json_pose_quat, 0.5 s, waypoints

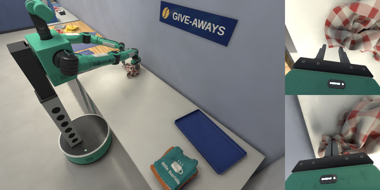R 805 -25 30, 16 -2 -99, -99 -4 -15, 2. L 728 139 45, 0 0 -100, -28 -96 0, 44. Base. Camera -102 -1144 950, 48 55 -69, 75 -66 0
{"right": {"position": [0.805, -0.025, 0.030], "rotation": [0.048, -0.718, 0.691, -0.062], "gripper": 0.002}, "left": {"position": [0.728, 0.139, 0.045], "rotation": [0.001, 0.990, -0.140, 0.001], "gripper": 0.044}, "base": [0.000, 0.000, 0.000]}

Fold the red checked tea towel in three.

{"right": {"rotation": [0.049, -0.718, 0.692, -0.062], "gripper": 0.000}, "left": {"position": [0.732, 0.143, 0.047], "rotation": [0.003, 0.946, -0.324, 0.000]}}
